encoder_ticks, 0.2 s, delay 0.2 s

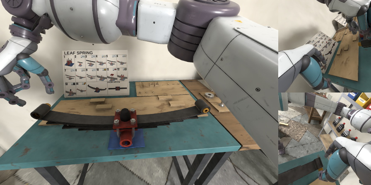R joints 146 -2 -89 76 133 -78 -53, 589 312 203, 7 -11 -99, -65 75 -13, 35, tips 21 20 153, 22 96 154, 8 54 93. L joints -23 97 73 94 128 -63 -43, 711 493 185, 17 -20 -97, -63 73 -26, 57, tips 21 -19 153, 30 -97 155, 6 -96 155. Torso joints 268. Base. Head -4 31. Camera 271 -6 390, 85 -6 -52, -7 -100 0
3713,2027,1039,2916,3564,1162,1446,35,21,20,153,22,96,154,8,54,93,1790,3156,2881,3113,3508,1337,1559,57,21,-19,153,30,-97,155,6,-96,155,268,0,0,2048,2003,2401

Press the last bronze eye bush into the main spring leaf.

3718,2051,1029,2941,3561,1222,1536,35,21,20,153,22,96,154,8,55,93,1791,3156,2881,3113,3507,1335,1560,57,21,-19,153,30,-97,155,6,-96,155,267,0,0,2048,2003,2401
